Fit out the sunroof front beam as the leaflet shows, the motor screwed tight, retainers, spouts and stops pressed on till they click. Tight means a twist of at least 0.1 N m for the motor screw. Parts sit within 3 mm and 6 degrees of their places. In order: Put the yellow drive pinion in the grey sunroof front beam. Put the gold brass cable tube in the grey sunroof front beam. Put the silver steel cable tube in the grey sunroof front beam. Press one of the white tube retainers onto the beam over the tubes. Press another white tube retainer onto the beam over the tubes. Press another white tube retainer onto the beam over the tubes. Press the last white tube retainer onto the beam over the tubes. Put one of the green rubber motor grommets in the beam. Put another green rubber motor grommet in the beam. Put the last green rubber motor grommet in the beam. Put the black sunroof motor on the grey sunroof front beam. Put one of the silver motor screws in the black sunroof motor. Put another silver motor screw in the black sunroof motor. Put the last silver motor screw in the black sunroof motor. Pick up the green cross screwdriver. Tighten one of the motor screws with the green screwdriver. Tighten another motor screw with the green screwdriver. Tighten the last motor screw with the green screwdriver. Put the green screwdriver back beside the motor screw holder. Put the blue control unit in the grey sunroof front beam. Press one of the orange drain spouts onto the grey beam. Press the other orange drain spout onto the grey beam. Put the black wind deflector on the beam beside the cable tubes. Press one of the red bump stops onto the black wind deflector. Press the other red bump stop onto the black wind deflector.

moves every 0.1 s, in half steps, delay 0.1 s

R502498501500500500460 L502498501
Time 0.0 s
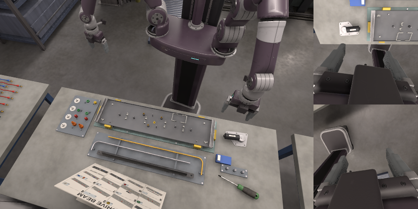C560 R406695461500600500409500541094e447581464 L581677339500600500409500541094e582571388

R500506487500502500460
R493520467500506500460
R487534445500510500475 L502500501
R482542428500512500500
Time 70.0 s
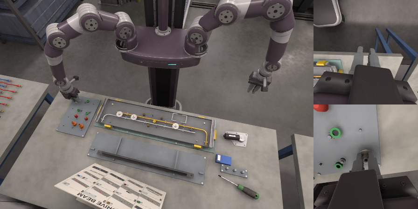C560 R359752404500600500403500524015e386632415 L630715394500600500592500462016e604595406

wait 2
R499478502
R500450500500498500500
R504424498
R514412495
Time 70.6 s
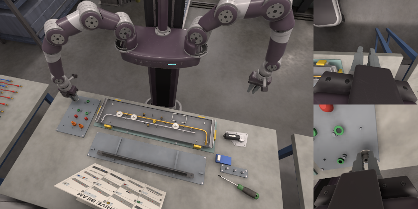C560 R359745404499600500403499523015e387627416 L629715394500600500592500462016e604595406

R541428479
R569454462
R587480453
R592494449
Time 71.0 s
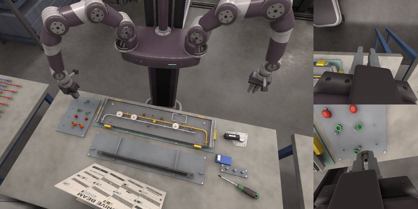C560 R370732398499600500403499523015e394612413 L630715394500600500592500462016e604595406

R592498449
R595500452
R595500455
R594498453
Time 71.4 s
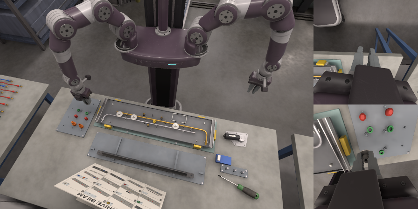C560 R391732388499600501403499523015e405608402 L630715394500600500592500462016e604595406

R595500455
R597500456
R597500456
R597500459
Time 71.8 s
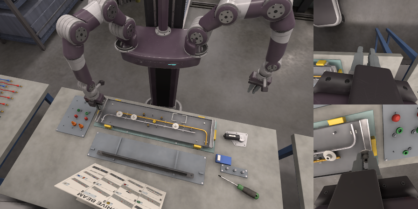C560 R412732378499600501403499523015e419607392 L630715394500600500592500462016e604595406

R598500461
R598500461
R598500464
R600498466
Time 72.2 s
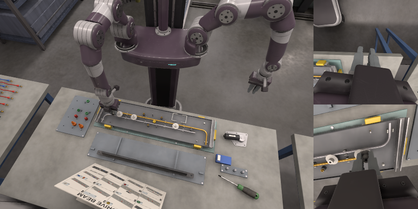C560 R434732369499600501403499523015e436607385 L630715394500600500592500462016e604595406

R601498467
R602500470
R600500471
R602500472
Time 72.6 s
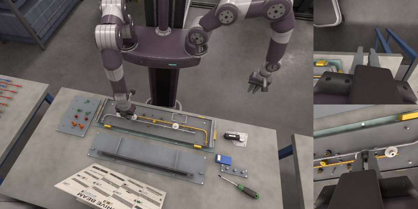C560 R456732362499600500403499523015e454607381 L630715394500600500592500462016e604595406

R602500475
R601498477
R603498478
R603498478
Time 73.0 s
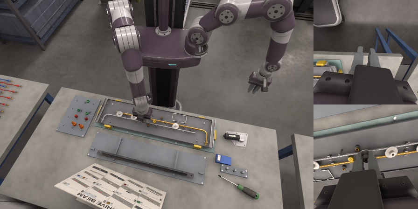C560 R479732356499600500403499523015e470609381 L630715394500600500592500462016e604595406

R606500480
R605500482
R605500485498502499500
R604498486
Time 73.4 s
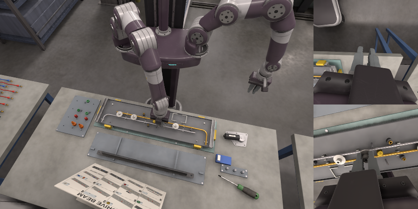C560 R502732352499600500403499523015e484613382 L630715394500600500592500462016e604595406

R605498485
R605498485
R603500488
R601500490
